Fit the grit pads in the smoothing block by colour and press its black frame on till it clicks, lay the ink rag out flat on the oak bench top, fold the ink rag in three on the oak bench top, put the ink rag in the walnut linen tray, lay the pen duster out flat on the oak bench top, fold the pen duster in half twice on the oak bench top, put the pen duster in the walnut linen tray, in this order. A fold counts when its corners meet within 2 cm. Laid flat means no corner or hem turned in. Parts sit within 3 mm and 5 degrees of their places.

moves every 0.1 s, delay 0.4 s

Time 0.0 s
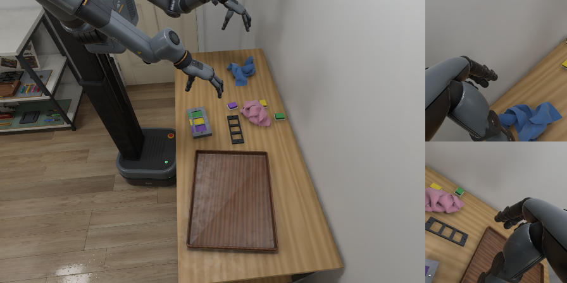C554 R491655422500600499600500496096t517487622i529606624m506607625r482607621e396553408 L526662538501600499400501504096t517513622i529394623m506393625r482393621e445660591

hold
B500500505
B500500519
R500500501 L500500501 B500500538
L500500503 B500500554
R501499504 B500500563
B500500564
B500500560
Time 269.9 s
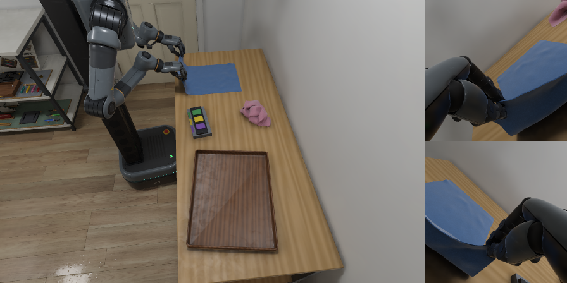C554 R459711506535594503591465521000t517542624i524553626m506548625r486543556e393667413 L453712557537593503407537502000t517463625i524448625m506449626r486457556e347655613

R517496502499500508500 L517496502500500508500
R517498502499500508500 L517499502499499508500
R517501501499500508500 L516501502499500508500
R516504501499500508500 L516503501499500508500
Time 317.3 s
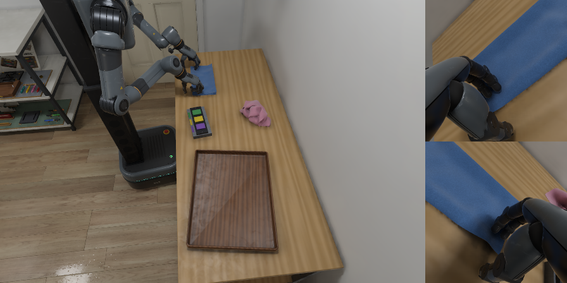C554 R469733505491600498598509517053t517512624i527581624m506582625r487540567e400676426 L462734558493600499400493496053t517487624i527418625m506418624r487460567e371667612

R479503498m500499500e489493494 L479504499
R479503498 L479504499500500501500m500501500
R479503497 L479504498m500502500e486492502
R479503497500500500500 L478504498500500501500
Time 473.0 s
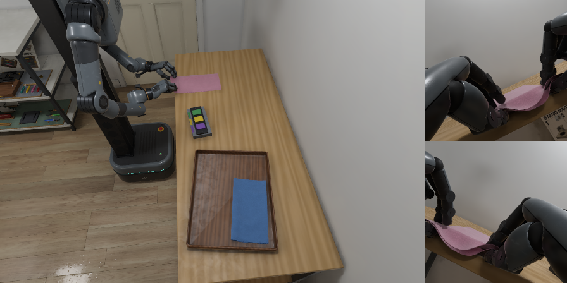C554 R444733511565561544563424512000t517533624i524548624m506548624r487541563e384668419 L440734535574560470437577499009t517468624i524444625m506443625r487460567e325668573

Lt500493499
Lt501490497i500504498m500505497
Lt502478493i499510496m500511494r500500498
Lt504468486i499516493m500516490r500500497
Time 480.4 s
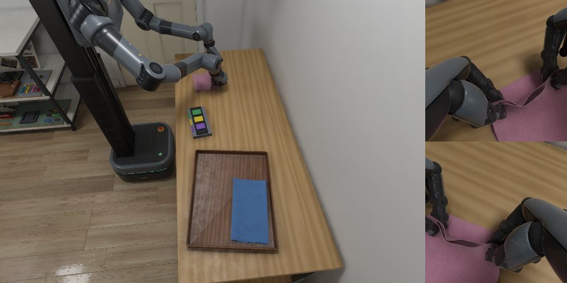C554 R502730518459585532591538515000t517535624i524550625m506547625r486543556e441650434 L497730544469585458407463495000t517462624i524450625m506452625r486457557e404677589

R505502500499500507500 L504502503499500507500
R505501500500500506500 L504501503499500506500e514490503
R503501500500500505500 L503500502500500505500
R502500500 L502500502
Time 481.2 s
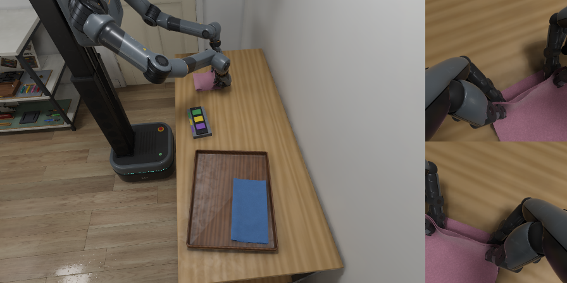C554 R505731519445577531583553514000t517536624i524550625m506547625r486543556e446648443 L500731545454578456415448496000t517462624i524449625m506452625r486457557e415670589

hold
R500498499t501515495m500494496r500500501 L500498500
R500496499t501508497i500499499m500502499r500499503 L500496500t503479490i499508496m500506494r500501502
R501495500t500493499i501513501m500518501r500497506 L501495500t501502498i501488501m500487499r500502506
R502495500t500483500i502521501m500523501r500499506 L502495500t500518500i502477500m500478500r500501507
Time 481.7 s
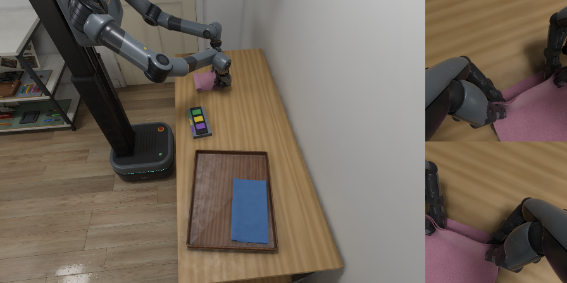C554 R505731519444577531583554514000t517536624i524550625m506547625r486543556e447648444 L500731545454577456415447496000t517462624i524449625m506452625r486457557e415670588

R503496500t499480500i502524499m500524500r500499506 L503496500t500523500i502477499m500474500r500501506
R504498500t500487500r500500506 L504497500t499519501m500483500r500501505
R505499501500500499500t500495500i501507499r500499504 L505498500t500508500
R506498501501500498500m500502500 L506499500500500498500i500499500m500499500
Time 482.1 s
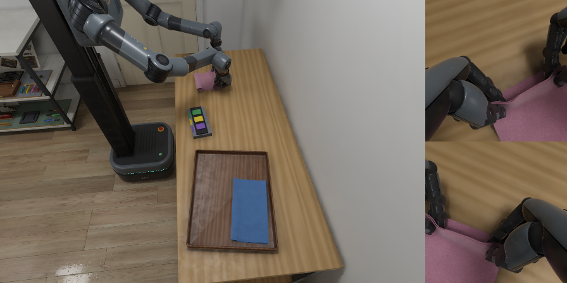C554 R505730519444577531583554514000t517536623i524553625m506552624r487541559e447648444 L500730545454577456415447496000t517461623i524446625m506448624r487458559e416670589

R507498501501500497500 L506499501500500497500
R507498501500500496500 L506498501501500496500
R507496501500500494500 L506496501501500494500
R506494500501500493500e500496491 L505494502501500493500
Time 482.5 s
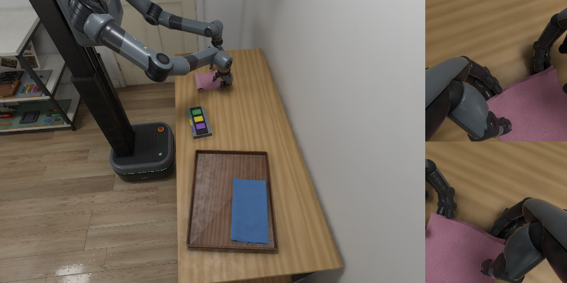C554 R507729519445578531583554514041t517518623i526576624m506576624r487540566e447647445 L502728546454577456415447496042t517482623i526424624m506424624r487460566e417669588

R503490498501500491500 L503490503501500491500e490505510
R501485497501500489500 L500486502501500489500
R496481497501500488500 L496481502501500487500
R491478496501500487500 L491478502501500487500
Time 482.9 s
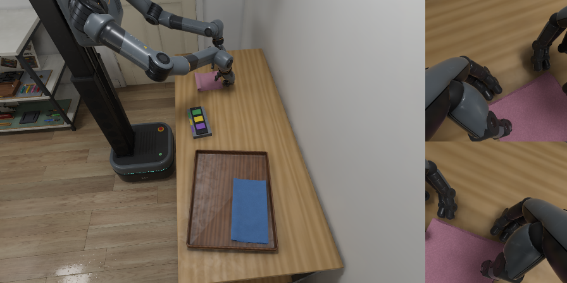C554 R510728519449580531586549514042t517518623i526576624m506576624r487540567e448647444 L505728546459580457412452496042t517483623i526424624m506424624r487460567e417669589

R487477495502500485500 L486476503501500486500
R483476495502500484500 L482476502501500485500
R478477496502500485500 L478477501501500485500
R476479496502500487500 L476479500501500486500
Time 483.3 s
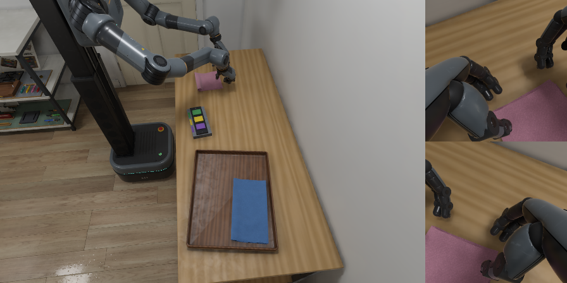C554 R511722518463587532593534515042t517518623i526576624m506576624r487540567e445645436 L506722547472587459406467495042t517483623i526424624m506424624r487460567e411672593

R476483495502500488500 L476484500501500487500
R478489495501500489500 L478488500501500489500
R483493496501500491500 L483492500501501492500
R489496498501500494500 L488496499500501495500
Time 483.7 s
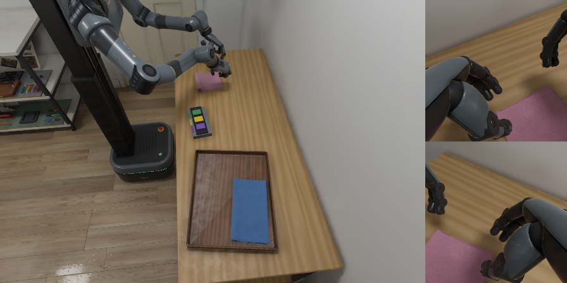C554 R505712516483592535598512516042t517518623i526576624m506576624r487540567e436646424 L499712548492592461401489494042t517483623i526424624m506424624r487460567e396677598

R495499499 L494499500500500497500
hold
hold
hold
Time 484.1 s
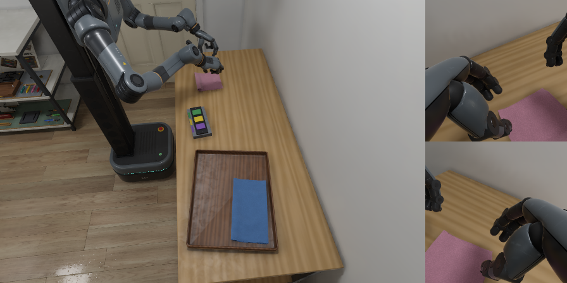C554 R497706514499593537599495516042t517518623i526576624m506576624r487540567e426649416 L491706548508593463400506494042t517483623i526424624m506424624r487460567e382679600

hold
hold
R499500500t500494500i501506500m500506500 Lt500505500i501494500m500494500
R499501500t500489500i501511500m500511500 L499501499500500501500t500511500i501489500m500488500
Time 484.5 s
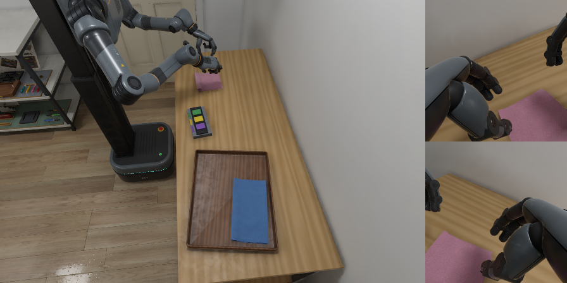C554 R495705514501593537599493516042t517518623i526576624m506576624r487540567e424649415 L489706548510592463401509494042t517483623i526424624m506424624r487460567e380680600

R497503500500500501500 L498503498i501490500
R495505501499500502500 L496505497500500502500m500494500
R491507501499500503500 L493507495499500503500
R489510502500500504500 L491510493499500504500
R487514502500500506500 L489514492500500505500
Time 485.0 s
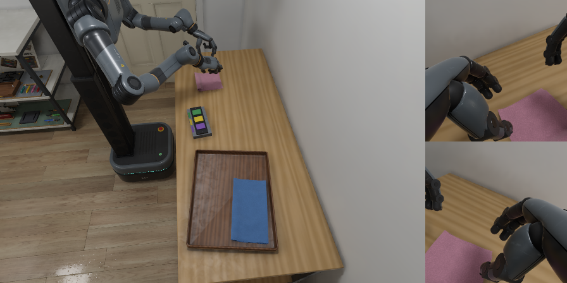C554 R495706514501593537599493516052t517513624i527581624m506582625r487540567e424649415 L489706548509592463400508494052t517487624i527419625m506419624r487460567e380680600

R487516502499500506500e502500501 L488516491500500506500
R487518502499500506500 L488518491499500507500
R487519502499500507500 L489519491499500507500
R487520503500500508500 L489521491499500507500
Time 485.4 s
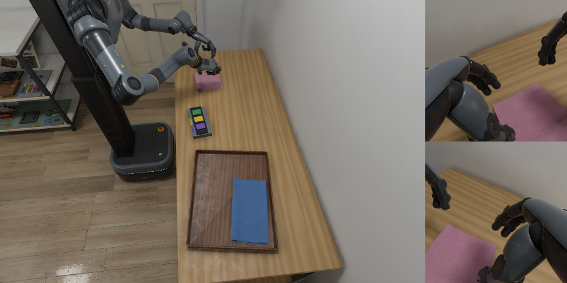C554 R492709514497593536599497516063t517507623i527587624m506587624r487540567e423650416 L486709546506592462400504494064t517494624i527413625m506413624r487460567e379680599

R488520503500500507500 L489521492499500507500
R488520502499500506500 L490521493500500506500
R490520501499500505500 L491519493500500505500
R493519501 L493518495
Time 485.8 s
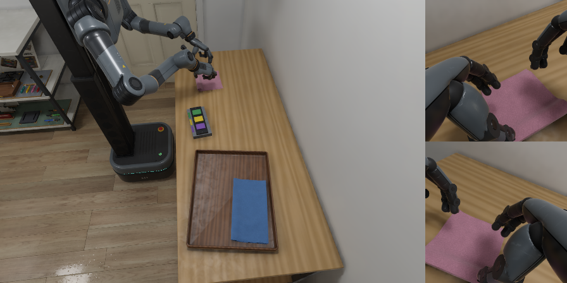C554 R485717515488593535599507516064t517507623i527587624m506587624r487540567e424651417 L481717542497592461400494494064t517494624i527413625m506413624r487460567e378681597

R495516502 L495517497
R497512501500500500500 L497513498
R499508500 L499509500500500500500
R500505499 L501505501
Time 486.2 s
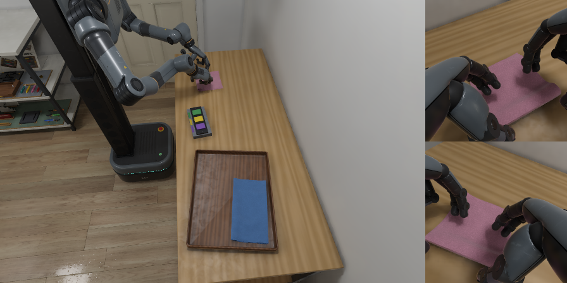C554 R480725516479591534597517515064t517507623i527587624m506587624r487540567e423654419 L476726538488591460401485494064t517494623i527413625m506413624r487460567e377682594

R500503500 L501503500
L500501500
R498500500 L498500500
R496500500 L496500500
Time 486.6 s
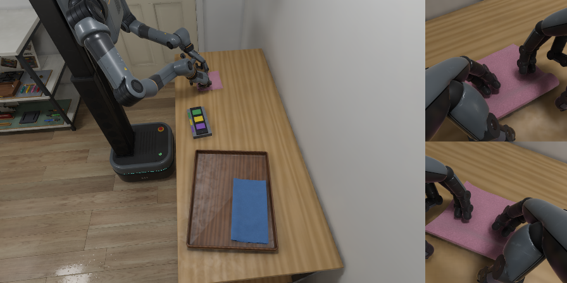C554 R479731516478591534597517516064t517507623i527587624m506587624r487540567e422657420 L475732537488591460401484494064t517494623i527413625m506413624r487460567e376682593

R494501499m500501500 L494500500
R490501499 L491500499e494499504
R487500499 L487500499
R484501498 L484500498
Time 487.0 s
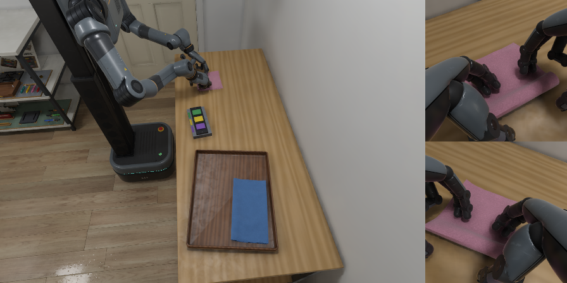C554 R479732516478591534597517516064t517507623i527587624m506587624r487540567e422657420 L475732537488591460401484494064t517494623i527413625m506413624r487460567e376682593

R481501498e492499494 L482500498m500500501
R480501498m500499501 L482500498
R480501498 L482500498
R480501498 L481501498
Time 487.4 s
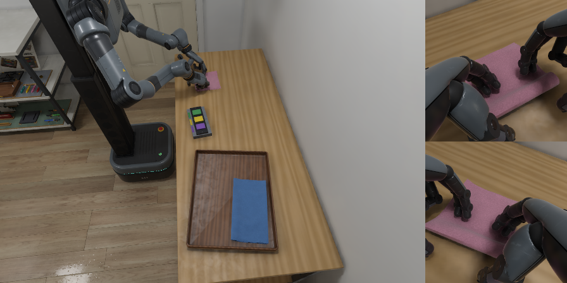C554 R475732516479591534597517516064t517506623i527587624m506588624r487540567e419658419 L471732537488591460401484494064t517494623i527413625m506413624r487460567e373682594

R480501499 L481501498
R479501499m500499500 L481501498
R479501498 L481501498m500501499
R480501498m500499500 L481501498
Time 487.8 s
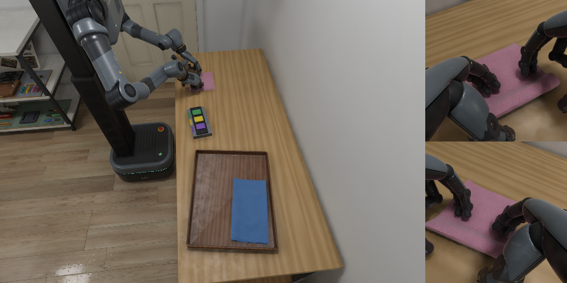C554 R467731515479591535597517515064t517506623i527587624m506588625r487540567e415658416 L463732536488591460401484494065t517494623i527413625m506412625r487460567e366681595

R481501498 L481501498
R480501499 L481500499
R480501499e491498495 L481500499
R480501498 L482500498
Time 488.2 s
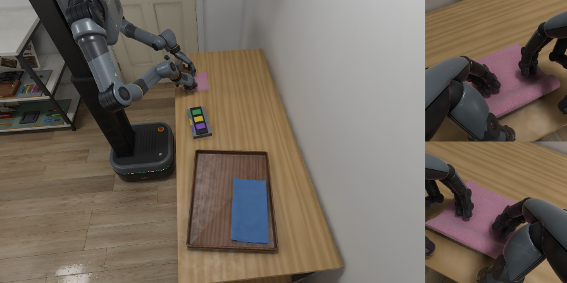C554 R458731514479591535597517515064t517506623i527587624m506587625r487540567e409658414 L455732535488591460401485494065t517494623i527413625m506412625r487460567e358680595

R481501498 L483500498
R483501498 L484500498
R485501499 L486500499
R489501499 L490500499
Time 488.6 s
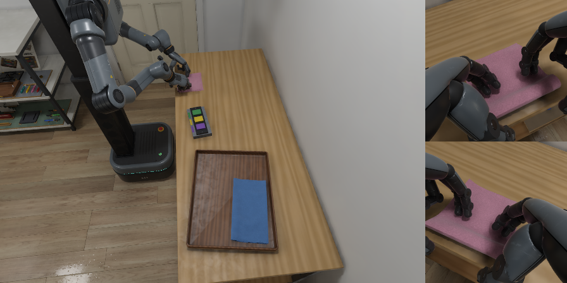C554 R450731513479591534597517515064t517506623i527587624m506587625r487540567e404658412 L447732534488591460401484494065t517494623i527413625m506413624r487460567e350678595

R492501500 L493500499
R496501500 L496501499
R498501500 L498501500
hold
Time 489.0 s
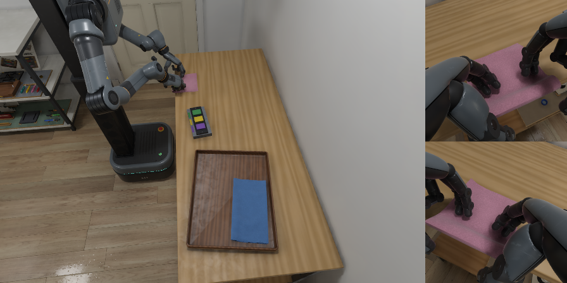C554 R442732512479591535597517515064t517506623i527587624m506587625r487540567e399658410 L440732534488591460401484494065t517494623i527413625m506413624r487460567e344676595

hold
Rm500500499
Lm500500501
hold
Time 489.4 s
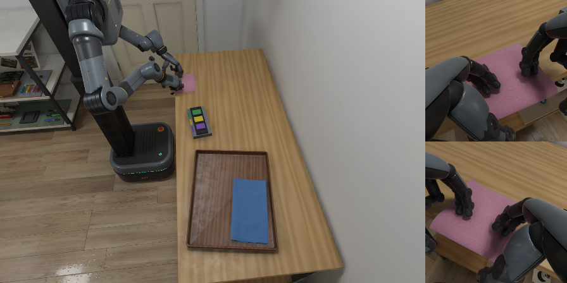C554 R440732512479591534597517516064t517506623i527587624m506587625r487540567e397658410 L438732533488591460401484494065t517494623i527413625m506413624r487460567e342675595

R500500500
Rm500500501 Lm500499500
Le504500506
Le514498522
L500500499e524495535
Le530493539
Le532491537
Le533489534
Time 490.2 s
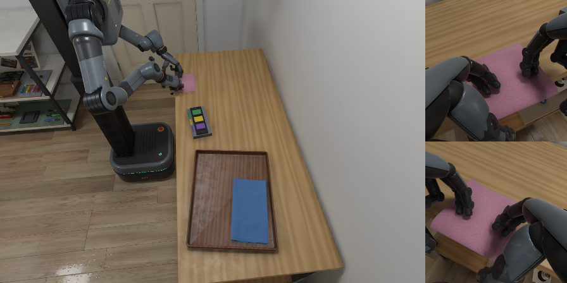C554 R440732512478591535597517516064t517506623i527587624m506587624r487540567e397658410 L438732533488591460401484494065t517494623i527413625m506413625r487460567e343675596

Le535486531
Le536485528
Le536484524
Le533485520
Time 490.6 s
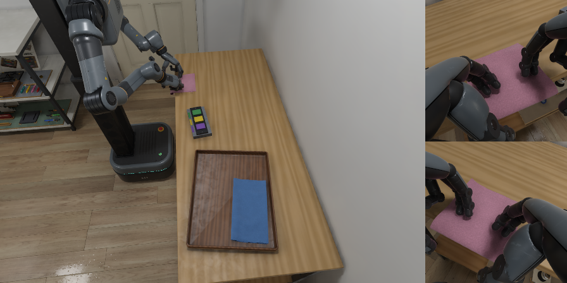C554 R440732512479591534597517516064t517506623i527587624m506587624r487540567e397658410 L438732533488591460401484494065t517494623i527413625m506413625r487460567e354672611

R500500500 L500500501
R500499500 L500499501
R499497500500500499500 L499496500500500499500
R499494500500500496500m500501500 L499494500500500496500
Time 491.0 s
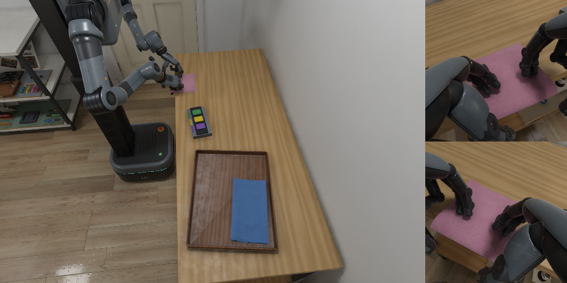C554 R440732512479591534597517516064t517506623i527587624m506587624r487540567e397658410 L438732533488591461401484494065t517494623i527413625m506413625r487460567e369666623

R498491500501500492500 L499491500501500492500
R497491500501500488500 L498491500501500488500e485499500
R496495499502500484500 L496494501501500485500
R496500499502500483500e472504502 L494499502501500483500m500501500
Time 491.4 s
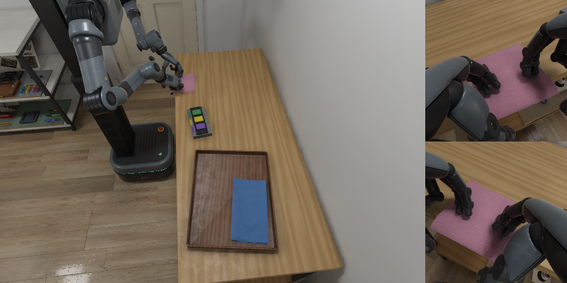C554 R440731512479591534597517516064t517506623i527587624m506587625r487540567e397658410 L438732533488591461401485494065t517494623i527413625m506412625r487460567e373664626

R495504499502500483500m500499500 L494502502502500482500
R496505499502500482500 L495505502502500482500
R495506499502500483500e477505506 L495506501501500483500
R495506499502500483500 L495506501501500483500
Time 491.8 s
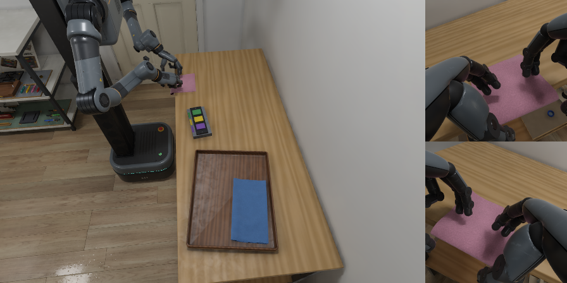C554 R440728512495593536599499516064t517506623i527587624m506588625r487540567e389658409 L438728534503592462400501494065t517494623i527413625m506412625r487460567e367664626

R496506499502500482500 L495506500501500482500e494502495
R496507499502500483500 L495507500501500482500
R496507499502500483500 L496507500502501483500
R496506500502499483500 L496507500502501483500
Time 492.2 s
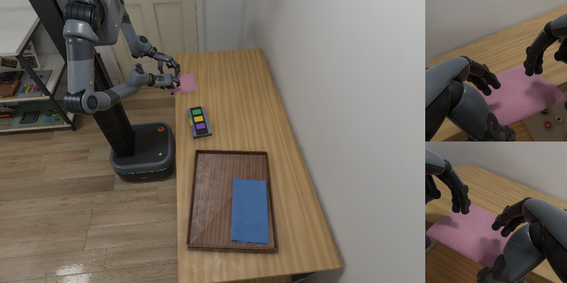C554 R439729511518590538595474515064t517506623i527587624m506587625r487540567e378660411 L437730535527590465404527494065t517494623i527413625m506413625r487460567e355665622

R496506500502499482500 L496507500501500483500e514507496
R497507500502500483500 L496507500501500483500
R498507500501500485500 L497507500501500484500
R499507500501500487500 L498508500501501487500
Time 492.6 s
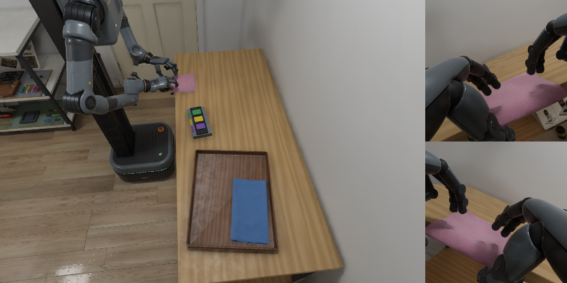C554 R438732511541582541585450514064t517506623i527587624m506587625r487540567e376662413 L435732535550581468414551496065t517494623i527413625m506413625r487460567e354666620

R500507500501500491500 L499507500501501491500
R501506500500500495500 L502506500501500495500
R502504500 L502505500
R502503500 L501504500
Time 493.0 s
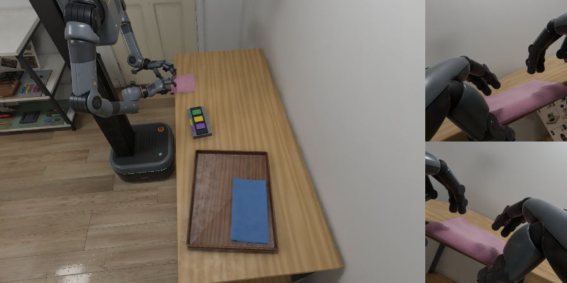C554 R437734511560568543570430512064t517506623i527587624m506587625r487540567e379666418 L435734535569566469430571497065t517494623i527413625m506413625r487460567e360669617

hold
L500501500
hold
hold
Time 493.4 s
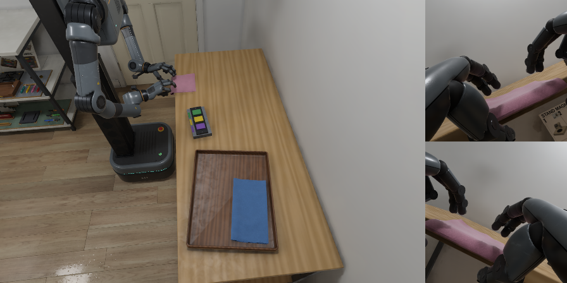C554 R438736511566561544563423512064t517506623i527587624m506587625r487540567e380669421 L435737535574560470437578498065t517494623i527413625m506413625r487460567e362672615

R506502500 L506501502
R511504501 L511502503
R515503502 L514502503
R515501502 L515501502
R514500501 L514500502
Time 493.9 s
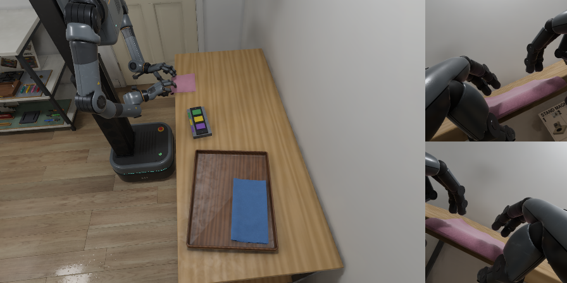C554 R438737511566561544563424512064t517506623i527587624m506587625r487540567e380669421 L436738535574560470437577499065t517494623i527413625m506413625r487460567e362672614

R511499501 L512498501
R507496501 L508496500
R504493500 L504494500
R501492499 L500492500
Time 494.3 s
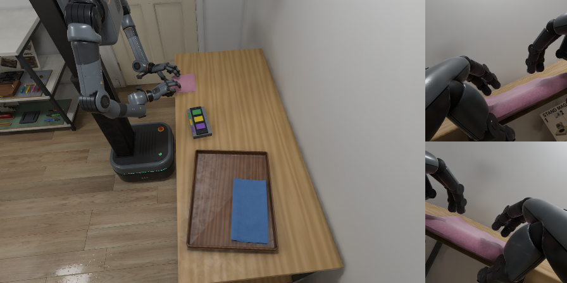C554 R444738512566561544563424512064t517506623i527587624m506587625r487540567e383670422 L442738536574560470437577499065t517494623i527413625m506413625r487460567e365672614

R499491500 L498491500
R498491500 L497491500
R498492500 L498492500
R499493500 L500493500
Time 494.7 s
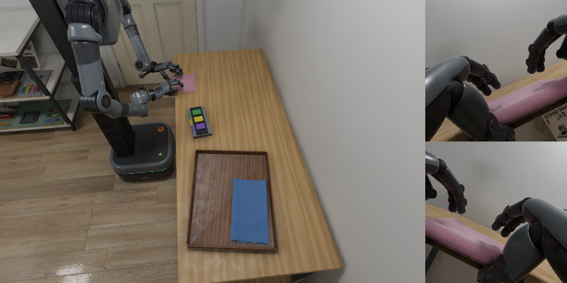C554 R447736512566562543563424512064t517506623i527587624m506587625r487540567e385670422 L445736537574560470437577499065t517494623i527413625m506413625r487460567e366672615

R500493500 L501494500
R501495500 L501495500
R501497500 L501496500
R501498500
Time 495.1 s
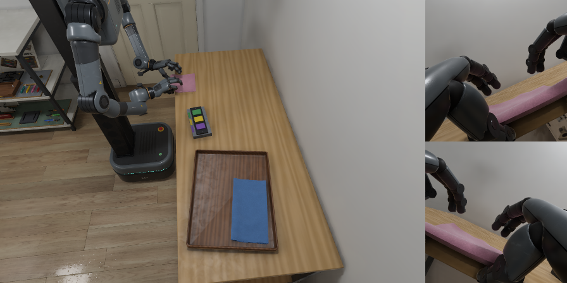C554 R447732512566562543563424512064t517506623i527587624m506587625r487540567e384669420 L444733537574560470436577499065t517494623i527413625m506413625r487460567e365671617

L501499500
hold
hold
hold
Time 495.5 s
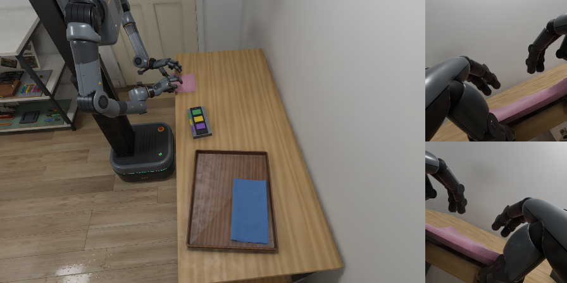C554 R447730512566561544563424512064t517506623i527587624m506587625r487540567e384668419 L444731537574560470436577499065t517494623i527413625m506413625r487460567e365670618

R499501500t500504500i500496500m500497500 L499501500t500497500i500503500m500503500
Rt500506500i499494500m500495500 Lt500494500i499506500m500505500
R498502499i499494500m500495500 L498502500m500505500
R496503499t500505500i499494500m500495500 L497503500t500495500i499505500m500505500
R495504499t500504500i500495500m500495500 L496504500t500496500i500505500m500505500
R496504499t500504500i500495500m500495500 L496504500t500496500i500505500m500505500
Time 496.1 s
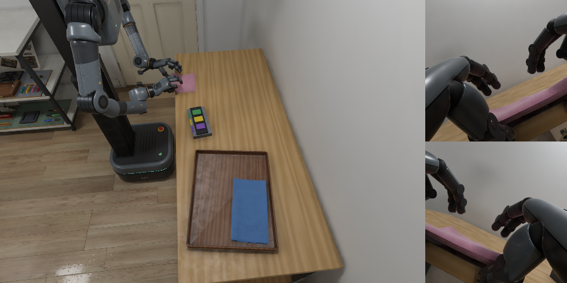C554 R447730512566561544563424512060t517508623i527585624m506586625r487540567e384668419 L444731537574560470437577499062t517493623i527415625m506415625r487460567e365670618

R496503499t500504500i500495500m500495500 L496504499t500496500i500505500m500505500
R496503499t500504500i500495500m500495500 L496505499t500496500i500505500m500505500
R497503499t500504500i500496500m500495500 L497504500t500496500i500505500m500505500
R497503499t500504500i500496500m500495500 L497503500t500496500i500505500m500505500
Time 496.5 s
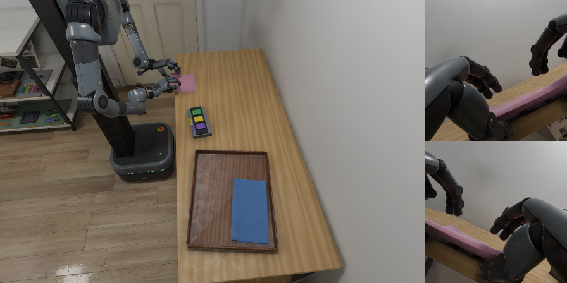C554 R445732511566561544563424512048t517514623i526578624m506579625r487540567e383668419 L443732537574560470437577499049t517487623i526422625m506421625r487460567e364670617

R498502500t500504500i500496500m500495500 L498502500t500496500i500505500m500505500
R498501500t500504500i500496500m500495500 L498502500t500496500i500505500m500505500
R499501500t500504500i500496500m500495500 Lt500496500i500505500m500505500
Rt500504500i500496500m500495500 Lt500496500i500505500m500505500
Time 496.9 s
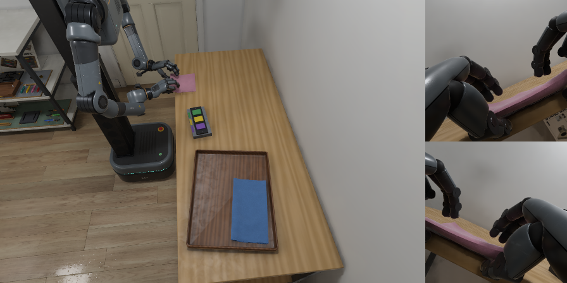C554 R444733511566561544563424512037t517519623i526572624m506573625r487540567e383668419 L442734536574560470437577499038t517482623i526428625m506427625r487460567e364671616

Rt500504500i500496500m500495500 Lt500496500i500505500m500505500
Rt500504500i500496500m500495500 L500500500t500495500i500505500m500505500
Rt500504500i500496500m500495500 Lt500495500i500505500m500506500
Rt500504500i500496500m500495500 Lt500495500i500505500m500506500
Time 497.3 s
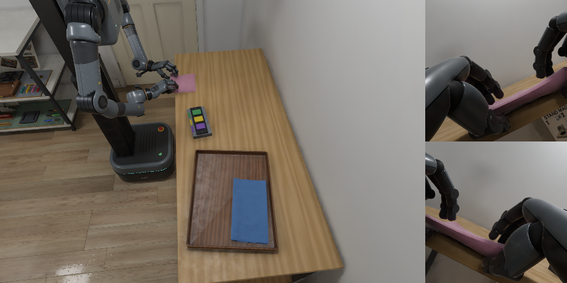C554 R443734511566561544563424512027t517523623i525567624m506567625r487540567e383668420 L441735536574560470437577499027t517478624i525434625m506434625r487460567e364671616

Rt500505500i500496500m500495500 Lt500495500i500505500m500506500
Rt500505500i500496500m500495500 Lt500495500i500505500m500506500
Rt500505500i500495500m500494500 Lt500495500i499505500m500506500
Rt500505500i500495500m500494500 Lt500495500i499506500m500506500
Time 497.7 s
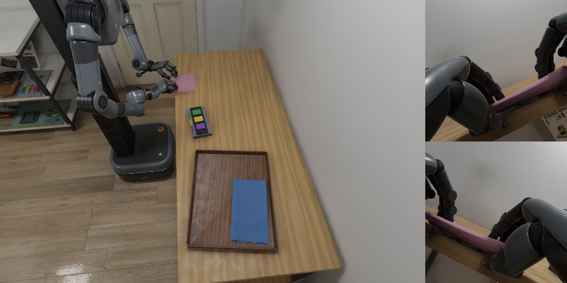C554 R443734511566561544563424512017t517528624i525562624m506560625r487540567e383668420 L441735536574560470437577499016t517472624i525440625m506440625r487460567e364671616

Rt500505500i500495500m500494500 Lt500495500i499506500m500506500
Rt500505500i500495500m500494499 Lt500494500i499506499m500505499
Rt500507500i499494500 Lt500495499i500504499m500504498
Rt500503499i499494499m500497499 Lt501482495i499510497m500510495r500500499
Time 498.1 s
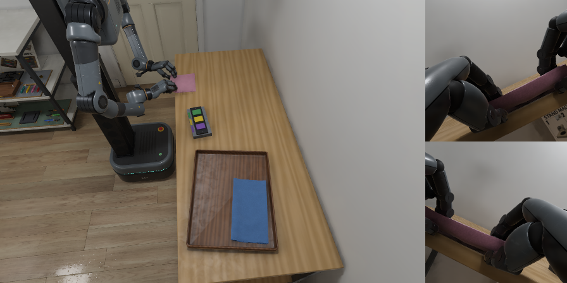C554 R443734511566561544563424512006t517533624i524557625m506554625r487540567e383668420 L441735536574560470437577499004t517467624i524446625m506447625r487460567e364671616

Rt501513496i500494498m500493497r500500499 Lt503471488i499516493m500515491r500500497
Rt502525491i499488495m500487493r500500497 Lt504465484i498520491m500519489
Rt504536485i499484493m500482490 Lr500500497
Rt505536484i499483492m500481489r500500497 Lr500500497
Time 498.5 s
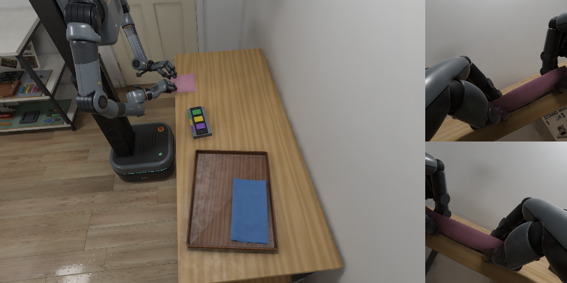C554 R443734511566561544563424512002t517534625i524553625m506552626r487540567e383668420 L441734536574560470437577499002t517467625i524448625m506449626r487460567e364671616

Rr500500497 Lr500500497
Rr500500497 Lr500500497
Rm500482489r500500497 Lr500500497
Rr500500497
